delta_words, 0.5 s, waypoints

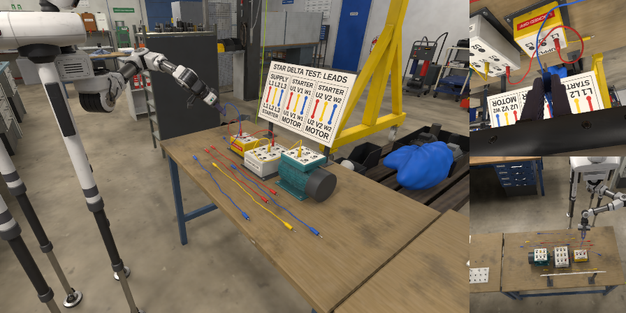R -61 373 1151, 61 74 29, -44 1 90, 11. Base. Camera 610, 0 47 88, 100 1 0

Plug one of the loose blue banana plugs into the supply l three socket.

R right 90 down 52 near 2 tipaway 0 close 11 B500500500
